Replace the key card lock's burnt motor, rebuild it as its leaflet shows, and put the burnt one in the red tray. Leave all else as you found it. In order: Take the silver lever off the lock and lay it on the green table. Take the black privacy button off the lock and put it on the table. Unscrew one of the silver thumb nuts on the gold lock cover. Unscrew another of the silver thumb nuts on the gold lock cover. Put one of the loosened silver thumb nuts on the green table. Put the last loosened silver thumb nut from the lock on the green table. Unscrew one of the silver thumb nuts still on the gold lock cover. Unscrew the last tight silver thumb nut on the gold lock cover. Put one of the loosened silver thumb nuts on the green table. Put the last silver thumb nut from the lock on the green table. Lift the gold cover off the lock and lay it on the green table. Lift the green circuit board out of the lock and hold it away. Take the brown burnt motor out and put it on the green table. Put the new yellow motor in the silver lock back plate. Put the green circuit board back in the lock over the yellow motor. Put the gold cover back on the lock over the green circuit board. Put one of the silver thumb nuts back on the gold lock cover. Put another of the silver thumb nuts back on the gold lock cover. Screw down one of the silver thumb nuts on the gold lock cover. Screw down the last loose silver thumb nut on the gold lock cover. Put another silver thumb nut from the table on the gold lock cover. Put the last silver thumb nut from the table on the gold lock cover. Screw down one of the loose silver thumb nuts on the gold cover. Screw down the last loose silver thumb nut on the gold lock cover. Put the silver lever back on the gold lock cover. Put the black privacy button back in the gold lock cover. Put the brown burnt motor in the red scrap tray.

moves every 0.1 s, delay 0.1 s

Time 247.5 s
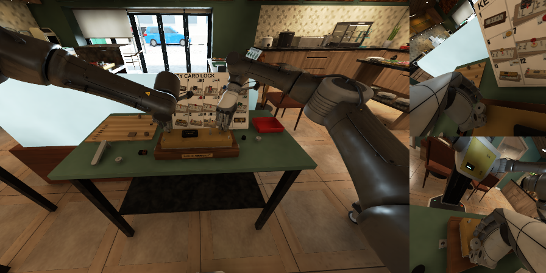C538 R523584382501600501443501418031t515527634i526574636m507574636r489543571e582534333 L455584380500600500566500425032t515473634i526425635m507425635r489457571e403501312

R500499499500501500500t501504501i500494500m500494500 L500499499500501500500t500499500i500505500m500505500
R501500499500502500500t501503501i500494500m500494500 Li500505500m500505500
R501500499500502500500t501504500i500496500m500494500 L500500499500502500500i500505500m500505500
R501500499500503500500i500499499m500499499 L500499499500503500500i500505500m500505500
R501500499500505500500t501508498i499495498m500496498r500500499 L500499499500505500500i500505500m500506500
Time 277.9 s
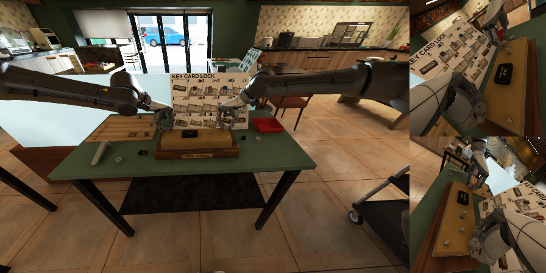C538 R524585383501600499413502549016t516535633i525568635m506565635r489546561e610516314 L455585380499600500431500427016t516468634i526435636m507437635r489455562e380508300

R499499498501538500500t501517494 L499499499499537500500t501481494r500498499
R499498499501538500500t501517494 L499499498499538499500t501481494
R499498499501538500500t501518494 L499499498499538499500t501482494i497515495e513530523
R499498499501536500500t501518494 L499499499499536499500t501482494
R499498499501524500500t501518494m500492497 L499499498499524500500t501482494
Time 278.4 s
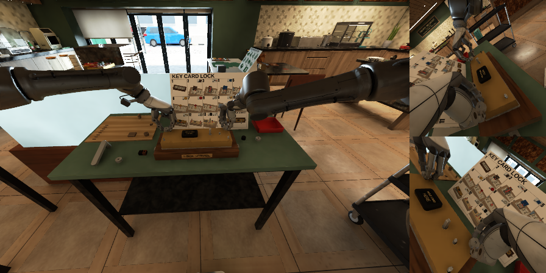C538 R524585383500600499464501593015t516534633i526567635m506565635r489546560e608513314 L456585380500600500401500488016t516467634i526435636m507437635r489453560e381523308

Rt501518494 Lt500482494
R498498499t501519494i498492497 Lt500482494
Rt501519494 Lt500481494
R498498499500502500500t501519494 L498499499500502500500t500481494
R498498499500510500500t501519494e489497505 L498499499500510500500t500481494
